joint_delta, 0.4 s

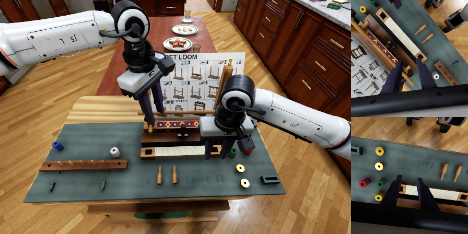R joints 58 33 -67 110 -113 102 67, 406 -129 133, 0 0 -100, -3 100 0, 40. L joints 93 24 -89 88 -85 88 -58, 486 60 241, 0 -10 -100, -85 53 -5, 37. Torso joints 406. Base. Head 0 49. Camera 148 0 613, 66 0 -75, 0 -100 0

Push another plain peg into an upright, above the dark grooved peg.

R495365426457450484602500 L462626469655448490226503
